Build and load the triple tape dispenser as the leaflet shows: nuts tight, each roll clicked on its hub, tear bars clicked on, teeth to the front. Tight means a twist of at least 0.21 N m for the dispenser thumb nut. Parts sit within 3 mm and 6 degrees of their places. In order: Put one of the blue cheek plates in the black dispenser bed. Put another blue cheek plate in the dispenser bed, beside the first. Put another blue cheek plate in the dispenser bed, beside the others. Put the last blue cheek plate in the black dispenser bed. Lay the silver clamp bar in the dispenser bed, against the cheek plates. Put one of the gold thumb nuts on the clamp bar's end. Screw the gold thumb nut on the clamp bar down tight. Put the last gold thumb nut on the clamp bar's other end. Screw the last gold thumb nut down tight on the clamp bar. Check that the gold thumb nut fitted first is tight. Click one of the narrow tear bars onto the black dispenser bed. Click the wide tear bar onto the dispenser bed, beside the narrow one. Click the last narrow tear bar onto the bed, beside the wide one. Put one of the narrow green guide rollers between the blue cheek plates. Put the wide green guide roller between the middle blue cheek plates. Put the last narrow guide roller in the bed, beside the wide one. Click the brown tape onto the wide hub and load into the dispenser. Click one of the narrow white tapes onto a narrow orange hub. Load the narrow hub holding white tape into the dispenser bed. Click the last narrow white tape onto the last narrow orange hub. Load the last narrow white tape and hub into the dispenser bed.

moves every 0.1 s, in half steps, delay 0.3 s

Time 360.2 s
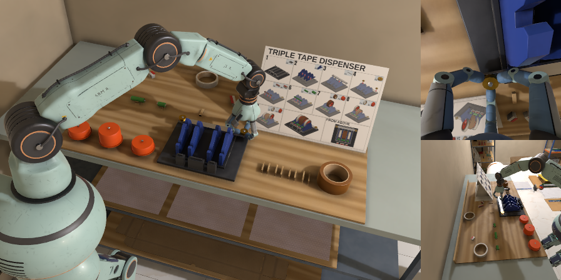C543 R537747523501600500448500586024t500479633i517510633m484510634e470641488

R500502500500514500500t500513491i481489485m519488484
R500500500500526500500t500512492
R500498500500530500500i483490488m517489487
R500498500500532500500i483491488
R498498499500532500500i482492488m515487488
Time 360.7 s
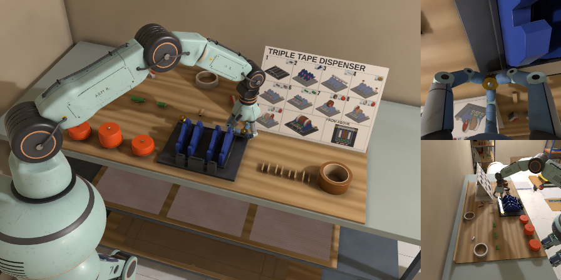C543 R537747523501600500452500588021t500481631i516509631m485509632e470642488

R498498499500530500500m513486488
R498498499500524500500
R498498499500518500500i480495487
R498498499500514500500m511483487
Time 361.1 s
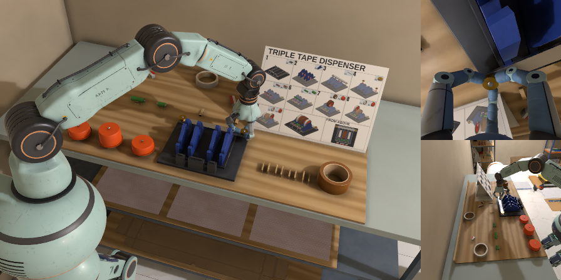C543 R537747523501600499474501596020t500481631i517506631m488512631e470642489

R498500499500494500500
hold
Ri480497487m510482487
hold
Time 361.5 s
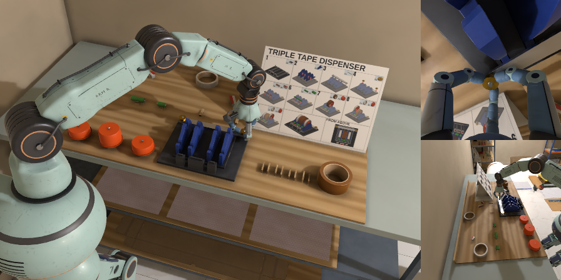C543 R537747523500600499487501599021t500480632i518505631m489513631e470642489

hold
Rt500506497i490497495m507493495
Rt500501500i500499500m501500500
Rt500498500i502501500m498501500
R500500500t500496500i503502500m496501500
Rt500494500i504505500m492502500
R500500500t500493500i504506500m490501500
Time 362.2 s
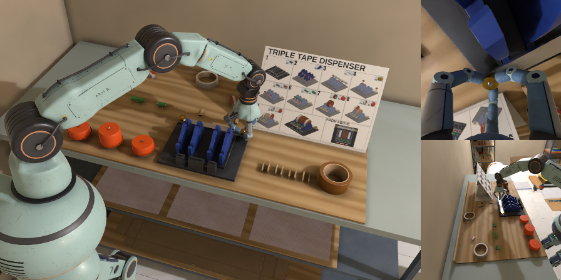C543 R537747523501600499481501598022t500480632i518506631m488513632e470642489

Rt500495501i503505501m492500501
Rt500500501i502505502m496499501
Ri500503502
Rt500502500m500499500
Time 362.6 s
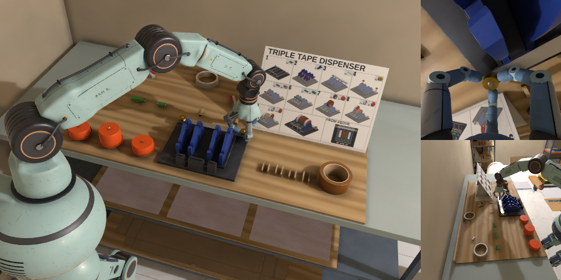C543 R537747523500600499482501598033t500474632i522510631m481514632e470642489

hold
hold
R500484500
R498464499i501502501
R489444509500502500500i501500500
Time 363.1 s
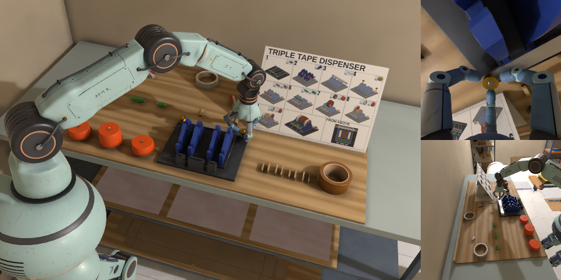C543 R537747523500600499482501598037t500474633i522513632m477513633e470642489

R478438520502506501500i500499500
R469448534502510501500
R462466544500514500500
R452484553500516500500
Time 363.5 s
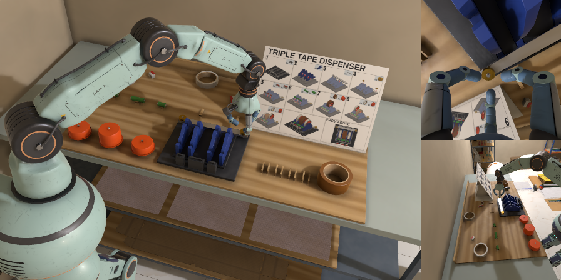C543 R535738525501600500483501599037t500474633i523514633m477513633e468637488

R447496556502518501500
R443502554501520503500
R443504554502520501500
R445506555502518501500
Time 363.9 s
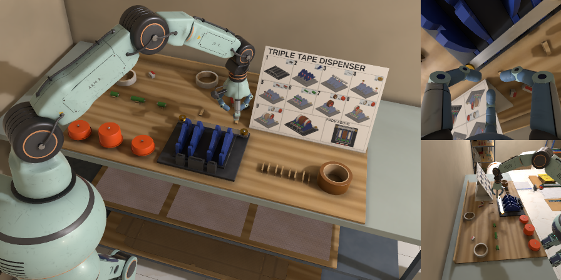C543 R526732535501600500494500600037t500474633i523513633m477513633e462631491

R444506557502518501500
R445508555502520501500
R445506555502520501500
R445504555502518501500
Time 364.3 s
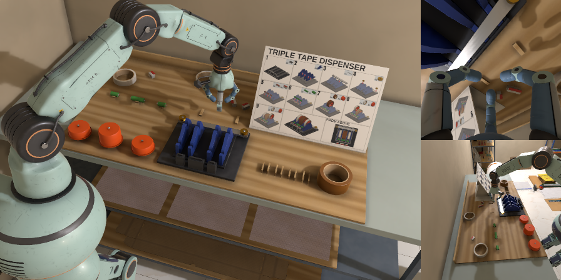C543 R514733547501600501509499600037t500474633i523513633m477513633e455629497

R444504557502518501500
R447504556502520501500
R447506556504520501500
R445506555504518501500
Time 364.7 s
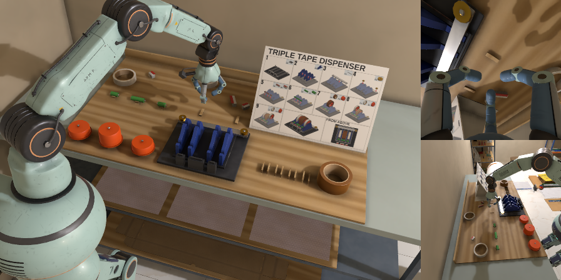C543 R502734560501600502524498597037t500474633i523513633m477513633e449629503

R444506557502518501500
R444506557502518501500
R447506556502520501500
R447506556502520501500
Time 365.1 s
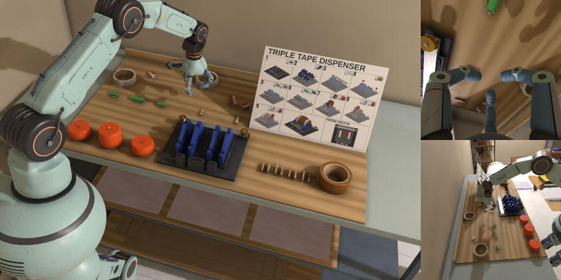C543 R490735572501600504538496593037t500474633i523513633m477513633e444630508

R445504555502518501500
R445504555502518501500
R444506557504520501500
R445506555504518501500
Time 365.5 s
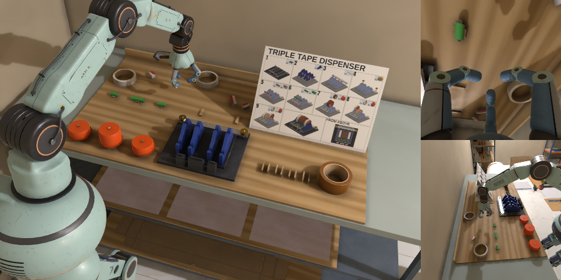C543 R478736585501600504551496586037t500474633i523513633m477513633e438634515

R441504554502518501500
R441508554502520501500
R442508556502520501500
R445508555502518501500
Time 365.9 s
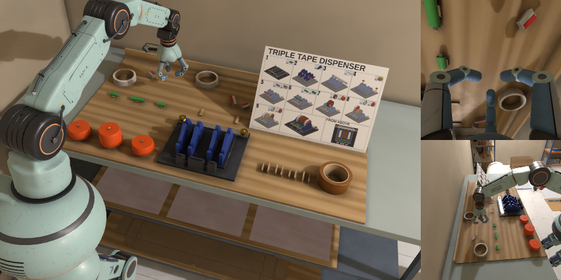C543 R466737597501600506563495578037t500474633i523513633m477513633e432639520

R449510555502518501500
R460524550502512501500
R468538544502506501500
R480540533
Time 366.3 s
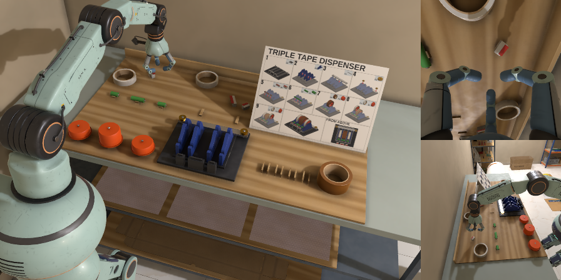C543 R454739609502600506574494567037t500474633i523513633m477513633e426647526

R488530521
R495516509
hold
R500502500
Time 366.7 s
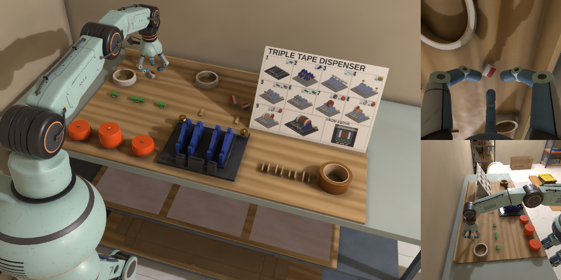C543 R448746618502600506577494564037t500474633i523513633m477513633e422663531

hold
hold
hold
hold
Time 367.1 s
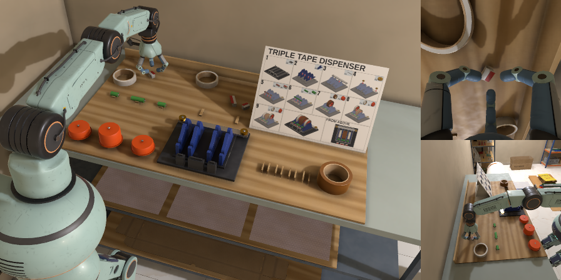C543 R447748618502600507577494564037t500474633i523513633m477513633e422667532

R500504500
R500512500501502498500
R499520497
R496520499
R498516499
R500512500502500501500
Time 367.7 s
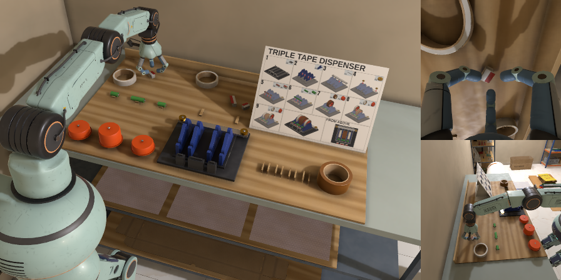C543 R447749618503600507577494563037t500474633i523513633m477513633e422667532

R500506500
hold
hold
R500502500
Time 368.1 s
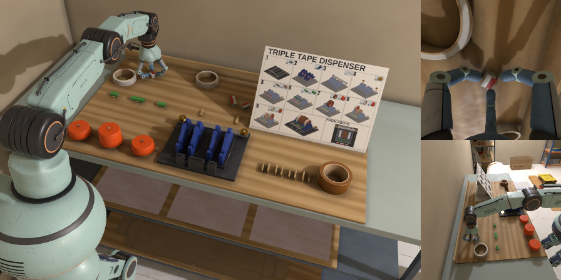C543 R447753618503600507577493563037t500474633i523513633m477513633e422668532

R500504500
R501506498497498501500
R501506498
R500506500
hold
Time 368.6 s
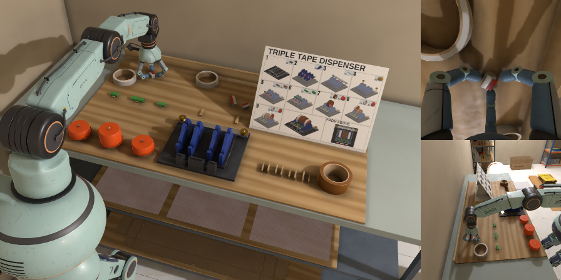C543 R447753618503600508577493563037t500474633i523513633m477513633e422668532

R500502500
hold
hold
Rt500505500i495497500m504498500
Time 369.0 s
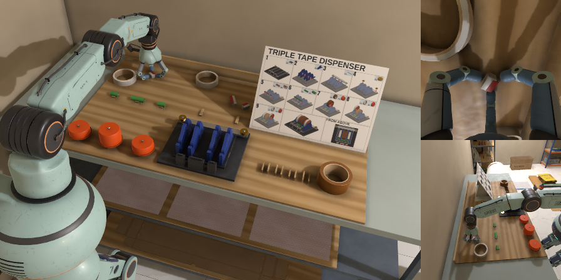C543 R447754618502600507577494564037t500474633i523513633m477513633e422670532

hold
Rm504498500
Rt500503500i495497499m504497500
Rt500503500i495497499m504497500
Rt500503500i495497500m504497500
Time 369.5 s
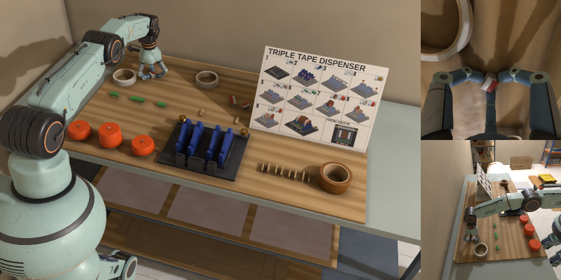C543 R447754618502600507577494564029t500478633i519511633m480512633e422670532

Rt500499500i500499500m504498500
Rt500501498i498499498m502499498
Rt500503497i495497496m504498496
Rt500505497i494496496m504497496
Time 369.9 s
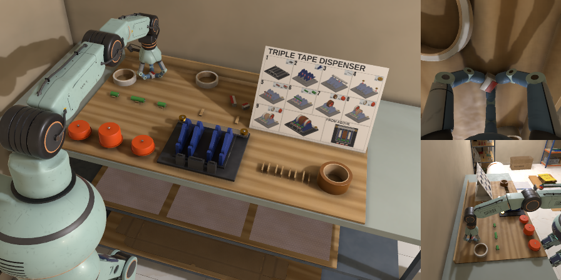C543 R447754618502600507577494564022t500480633i515509633m484509633e422670532

Rm503498498
Rt500505498m503498499
Ri497496498
Ri497495498
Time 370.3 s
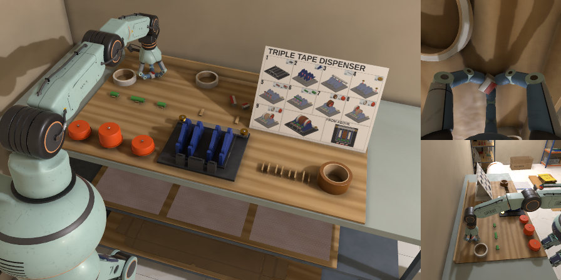C543 R447754618502600507577494564018t500480632i513509631m487508630e422670532

Rm502497499
hold
hold
R500482500
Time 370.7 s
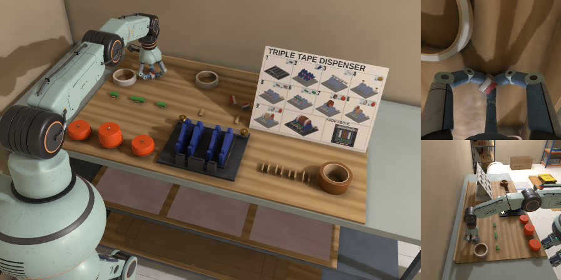C543 R447754618502600507577494564018t500481632i513508632m487508631e422670532

R501464496
R503450486500504500500
R505442474500510500500
R510442459500516500500
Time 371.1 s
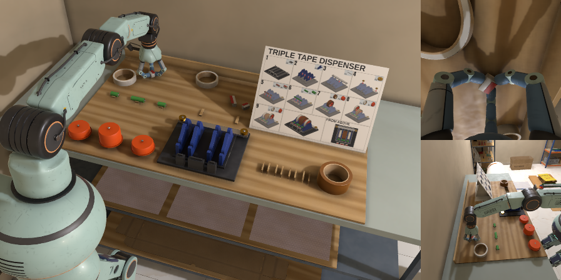C543 R447752618502600507577494564017t500480632i513508632m487508631e422669532

R514448446501520503500i497494497m501497499
R515458444501524503500
R520464443499526502500
R520476443499528502500
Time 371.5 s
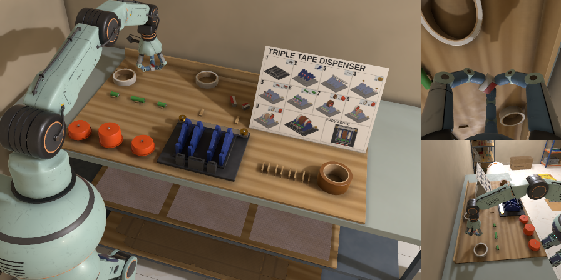C543 R448740611503600507582494557017t500480632i513508632m487508631e422650529

R516484440499530502500
R517488438499532502500
R519490439501534503500m500497499
R516494440501534503500
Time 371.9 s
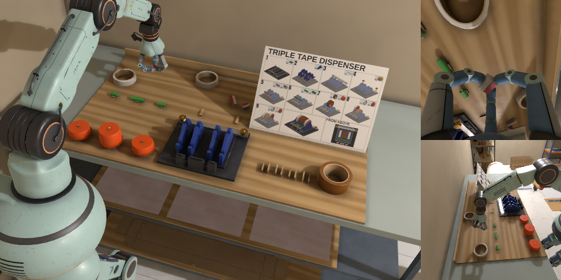C543 R452733598503600508592494539017t500480632i513508632m487508631e424633521

R516496442499532502500
R516498442499532502500
R518496441501534503500
R518496441501534503500
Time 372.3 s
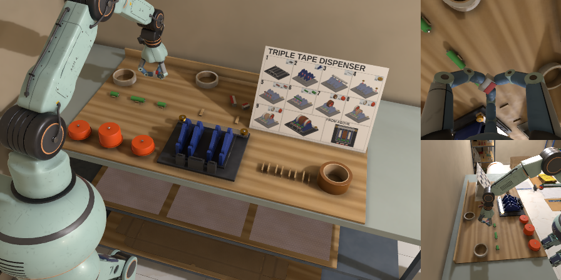C543 R456731585503600508599496514017t500480632i513508632m487508631e425622513

R519494439499534502500
R516496440499532502500
R515496439501532503500
R515494439501534503500
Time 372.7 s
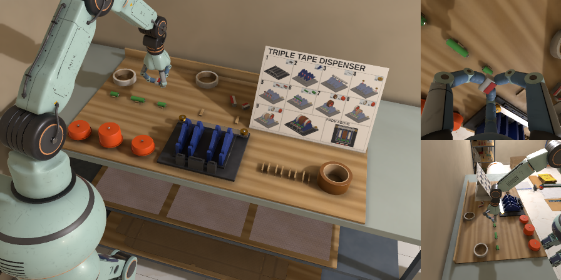C543 R460731572503600509599498488018t500480632i513508632m487507631e426614506

R516492440499534502500
R516494442499532502500
R516494442501532503500
R516492440501534503500
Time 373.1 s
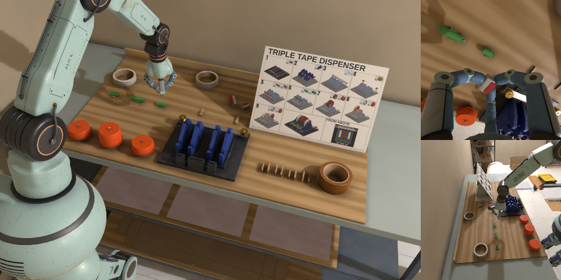C543 R464730558504600509593500464018t500480632i513508632m487507631e427608499

R516492440499534502500m499497499
R516494440499532502500t500504498i499497498m498498500
R518494441500532500500
R516494440500534500500
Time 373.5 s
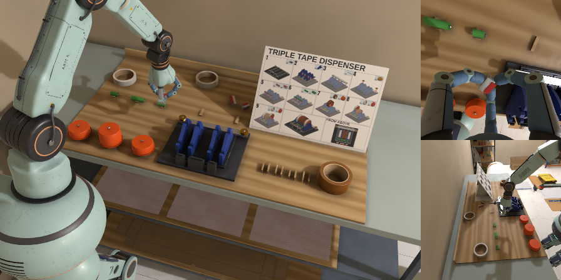C543 R467728545504600509581502441018t500480632i513508632m487507631e427603493

R516494440501532503500t500505497i499496499m500499500
R516494440501532503500
R519492439499534502500
R519494439499534502500
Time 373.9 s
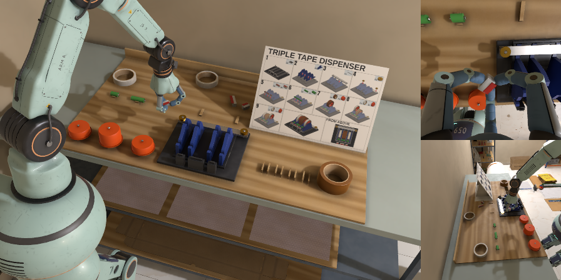C543 R471727532506599508564503423018t500480632i513508631m485507632e427599486

R518496441501534503500
R518498441501532503500
R516496442499532502500
R516494442499534502500
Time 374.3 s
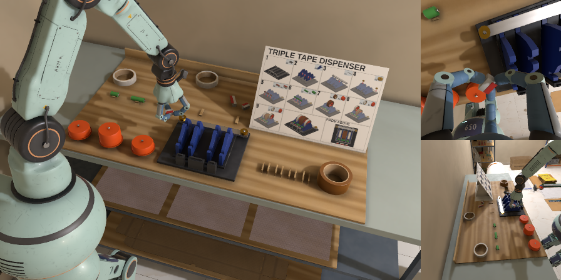C543 R475725518506600508542505409018t500481632i513508632m486508632e428596480

R516496440499534502500
R516500442500532500500
R515506444500532500500
R516516446501534503500
